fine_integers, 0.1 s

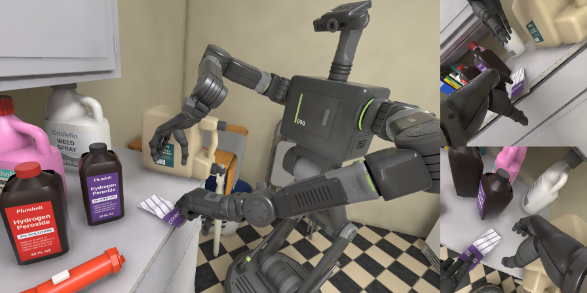R 563 -74 1057, 1 11 -99, 70 -71 -7, 70, tips 15 4 125, 21 89 125, 4 90 125, -12 90 122, -28 92 108. L 546 49 936, 25 -38 -89, -49 75 -45, 62, tips 16 8 124, 15 -95 126, 6 -44 74, -10 -40 66, -21 -39 60. Camera 765 478 1349, -51 -77 -38, -85 51 11
56338,-7401,105673,-28186,-11595,-787,6983,1511,449,12472,2070,8914,12513,386,8951,12490,-1242,8985,12169,-2772,9158,10841,54584,4871,93552,-8329,28107,-6751,6246,1558,820,12414,1529,-9500,12556,588,-4351,7419,-975,-3973,6614,-2127,-3921,5985

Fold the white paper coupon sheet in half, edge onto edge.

56364,-7408,105656,-28180,-11592,-786,7047,1519,436,12470,2139,8996,12578,395,8990,12538,-1245,8947,12169,-2786,9174,10792,55269,4176,93648,-7924,28109,-7134,4797,1558,-280,12414,1529,-8500,12556,581,-4401,7427,-981,-3980,6609,-2153,-3952,5995
